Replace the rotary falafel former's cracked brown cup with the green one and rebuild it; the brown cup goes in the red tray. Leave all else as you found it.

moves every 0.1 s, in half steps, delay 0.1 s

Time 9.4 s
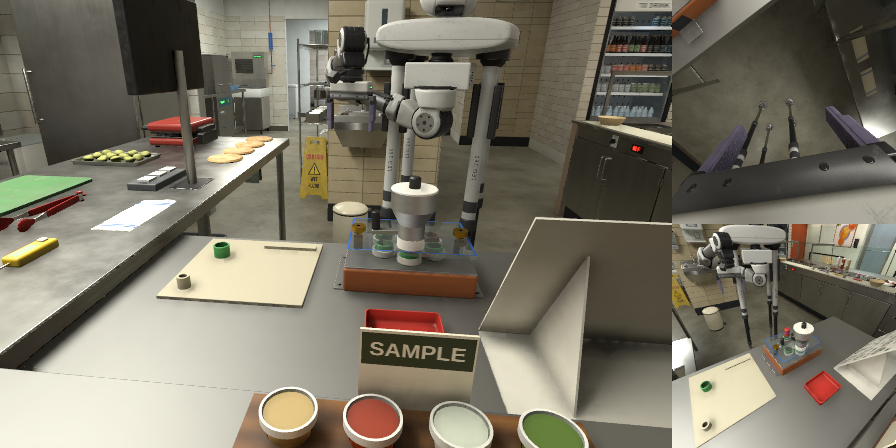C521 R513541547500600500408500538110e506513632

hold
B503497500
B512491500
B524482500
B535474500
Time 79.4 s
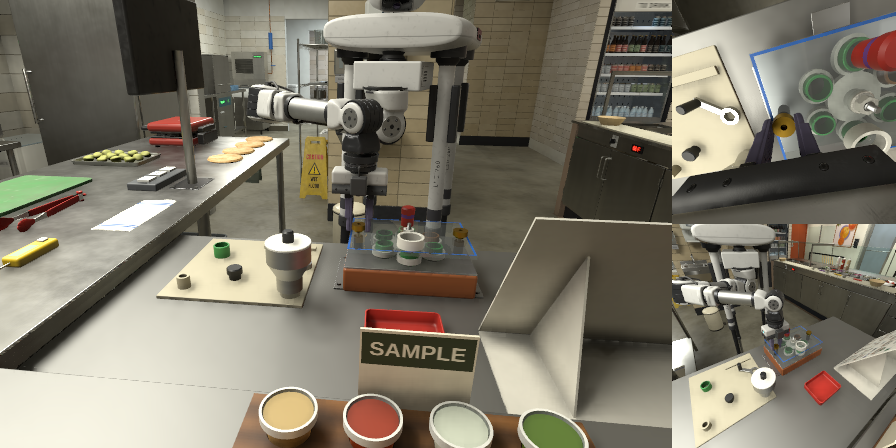C521 R514580453500600500600500509028e457523523

R498498500500378500500e498528496
R498498500500378500500
R498498500500378500500
R498500500500378500500
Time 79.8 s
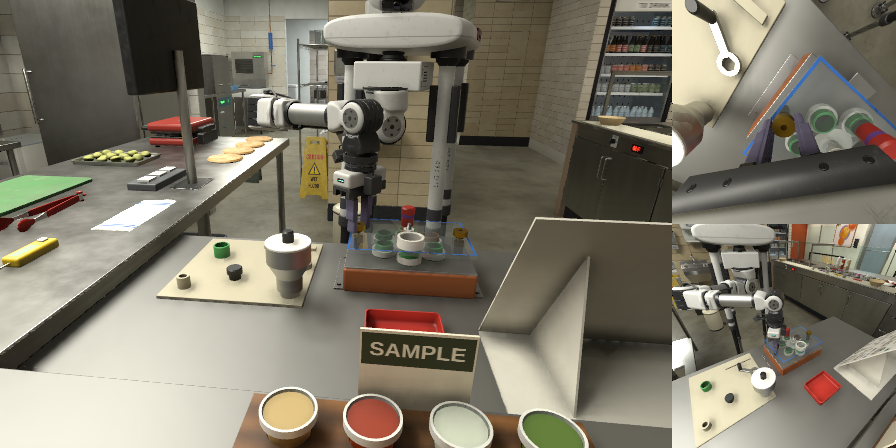C521 R514580453500600500555500584028e456528522

R498500500500378500500
R498500500500378500500
R498500500500378500500
R498500500500378500500
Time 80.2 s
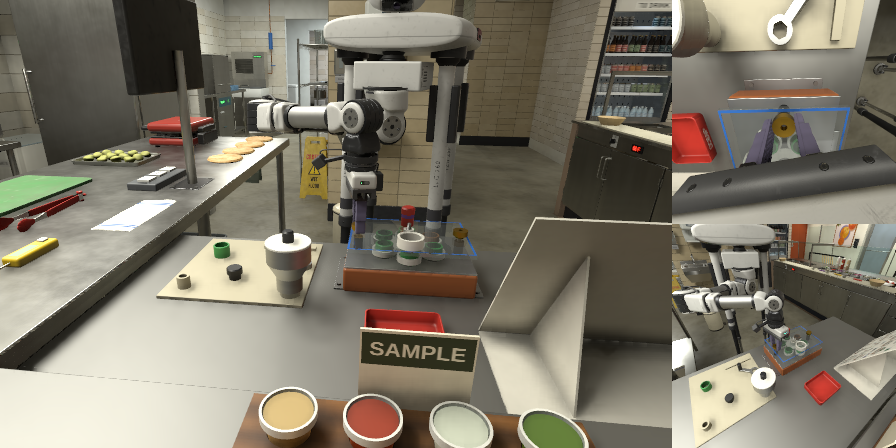C521 R514580453500600500469500595028e456531522

R500500498500378500500
R500500498500378500500
R500498498500378500500
R500498500500382500500e502516496
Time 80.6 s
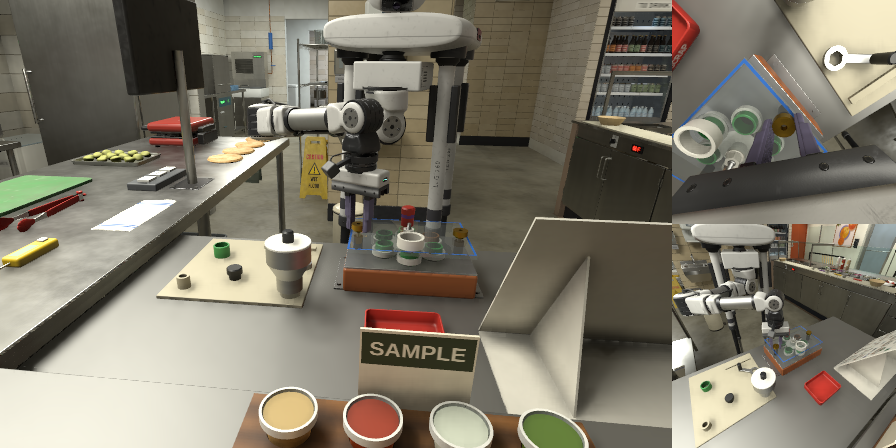C521 R514580453500600500406500535028e456533521

R500494500500406500500
R500492500500434500500
R500492500500466500500
R500496500500488500500
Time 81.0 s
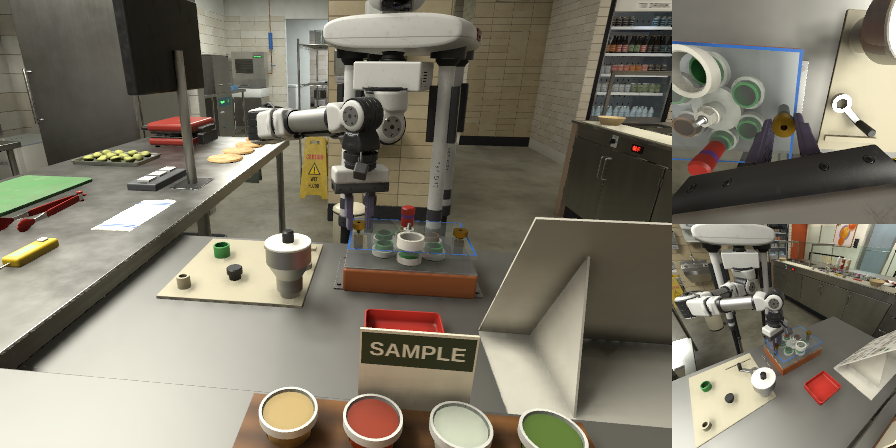C521 R514578453500600500403500475028e456535521

hold
hold
R500490500e500484502
R498480500500502500500e499468506
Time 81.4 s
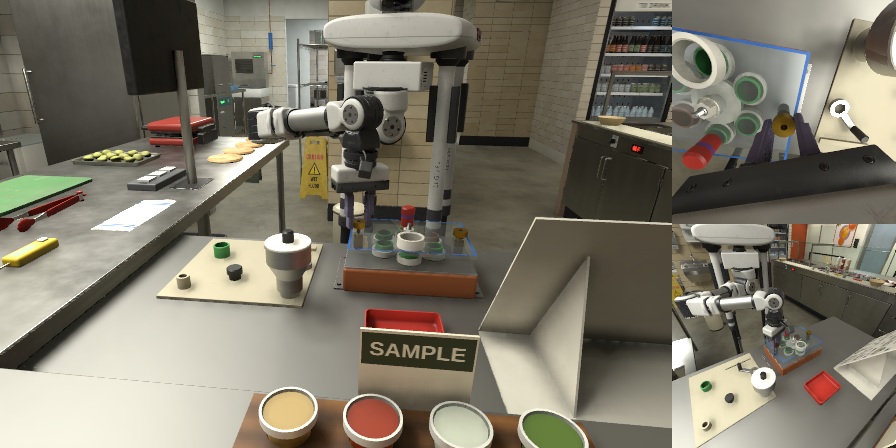C521 R514578453500600500404500473028e456534521

R482478500500512500500e496464515
R460484501500526500500e491474525
R436502504500552500500e483490542
R418520506500578500500e480502551
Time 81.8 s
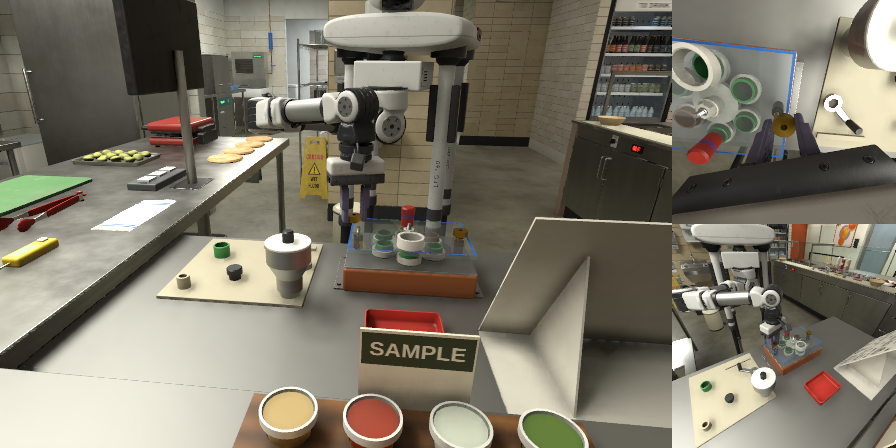C521 R509574453500600500401500486028e454528526

R408532507500594500500e479506557
R406538505500600500500e484510548
R410542505500602500500
R412544504500602500500
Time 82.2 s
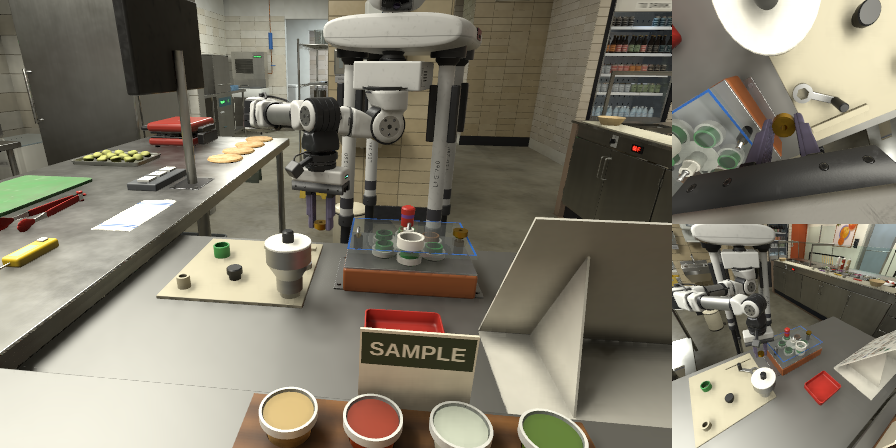C521 R489581454500600501415500553028e451530537

R412546504498602502500
R412548504500602502500
R420550505500596500500
R430550506500584500500
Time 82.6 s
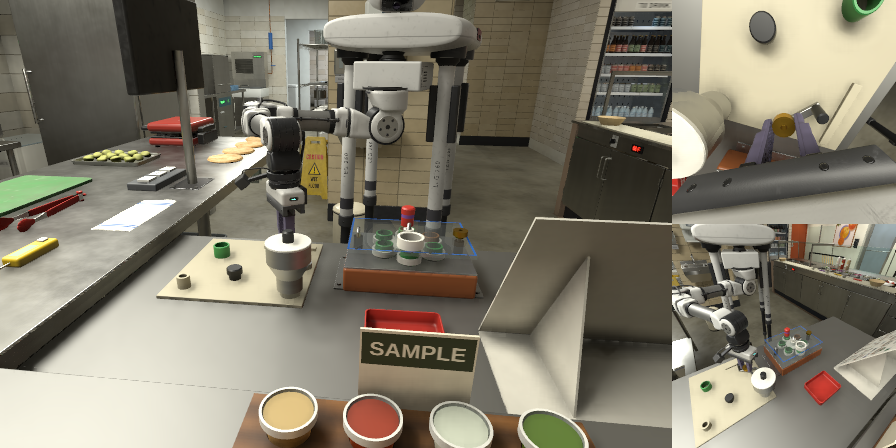C521 R471592455500600501474500597028e449534543

R448544504500556502500
R466534502500530502500
R484520500498512502500
R494506501
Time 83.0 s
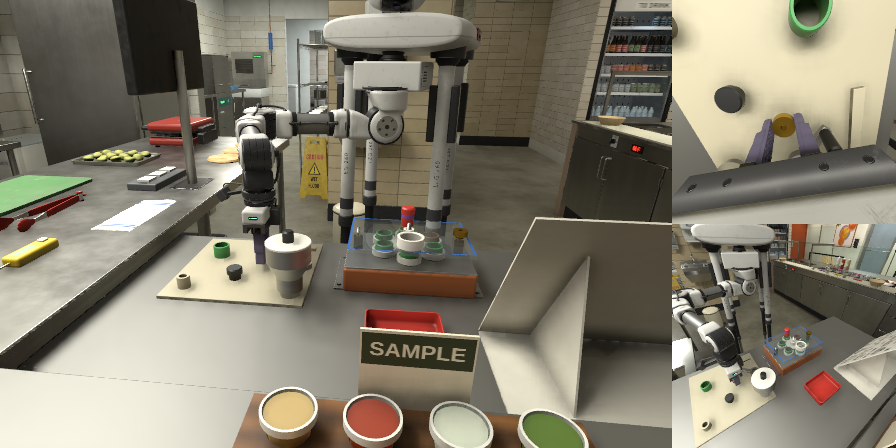C521 R461600456500600501511499599028e448537545

R500498500500500500500
hold
R502500500
R502506500
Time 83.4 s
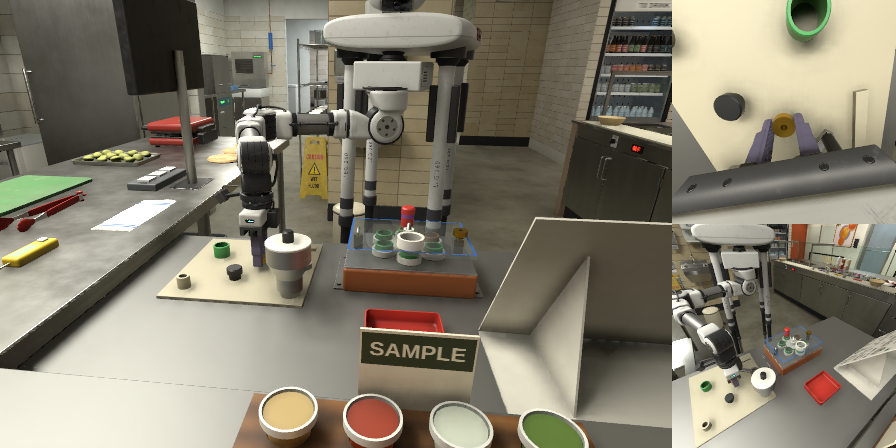C521 R460601456500600500511500599028e448537545

R502510498
R502510498
R500508500500500500515
R500506500
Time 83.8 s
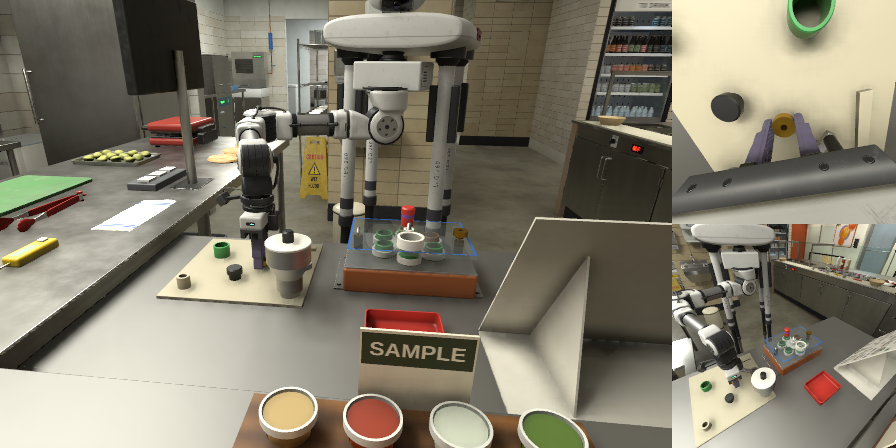C521 R461602455500600500511500599028e448538545

hold
hold
hold
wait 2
R500482498
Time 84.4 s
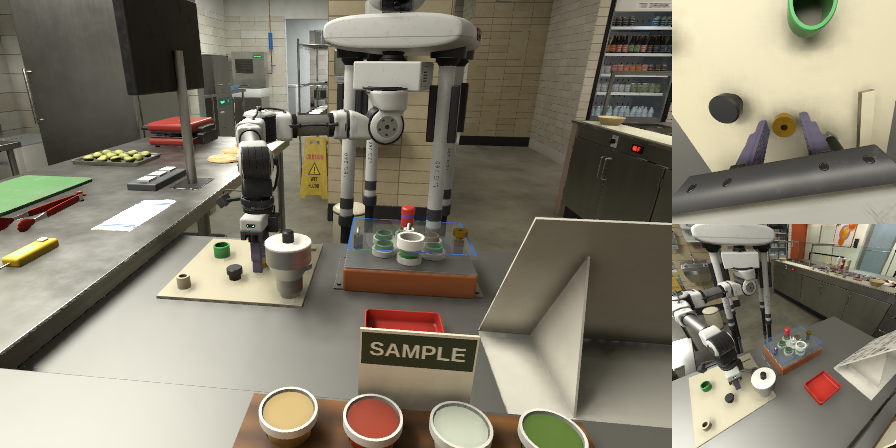C521 R461603455500600500511500599043e448538545

R502462498500502500500
R516442496500510500500e501482494
R532434496500522500500e503474490
R556436493500546500500
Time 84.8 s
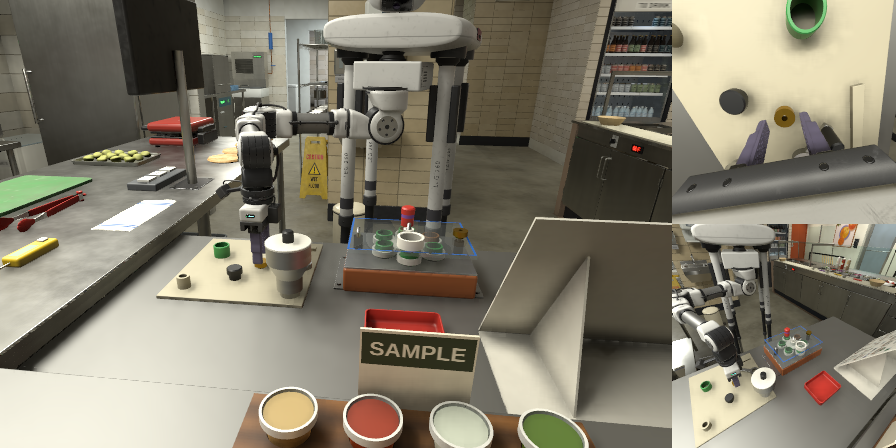C521 R463594455500600500516500599043e449534544

R576442493500568500500
R592450491500578498500
R599456488500580498500
R602464490500580500500
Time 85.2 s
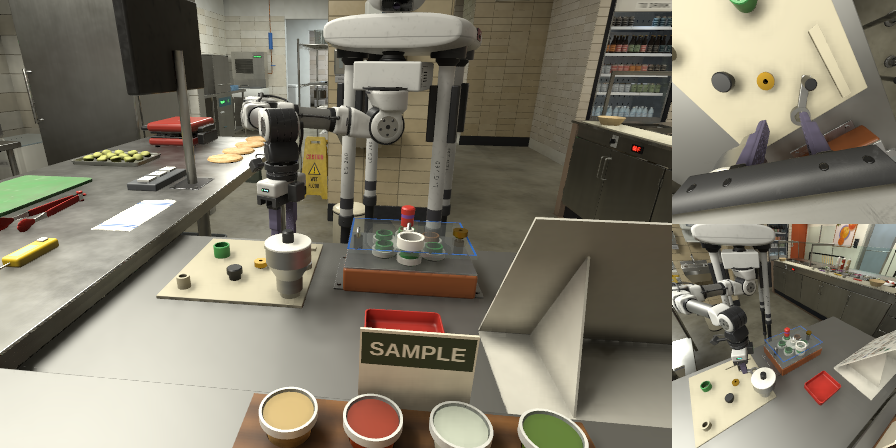C521 R479582453500600500561500579043e451527538

R600468492500582500500
R600470492500582500500
R602474492500582500500
R604478492500582498500
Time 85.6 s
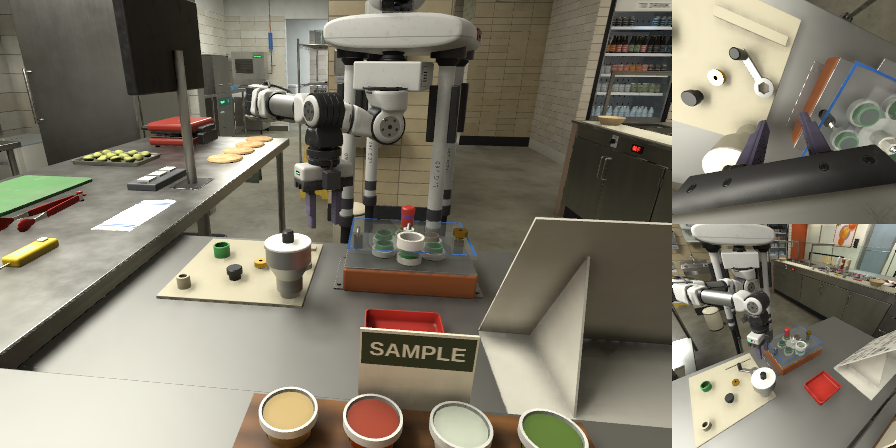C521 R501575452499600500595501532043e456518528

R606482491500582498500
R606484491500582500500
R606488493500580500500
R606492493500580498500e547470442
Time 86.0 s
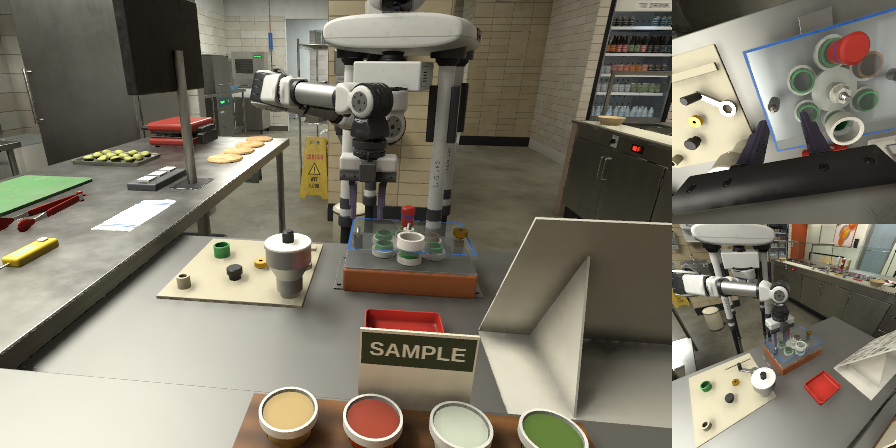C521 R523571450499600500596501473043e464510516

R606494493500582498500e547498434
R606494491500582500500e550504432
R605498488500580500500e559494435
R604502490500576500500e561506434
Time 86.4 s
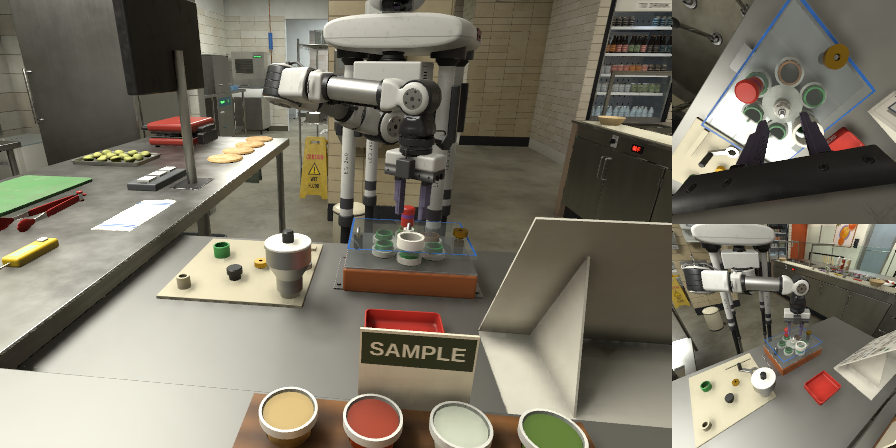C521 R546570449500600500564500424043e476508501

R596508491500568500500e559512439
R576518495500544498500
R554522498500522498500
R528518501
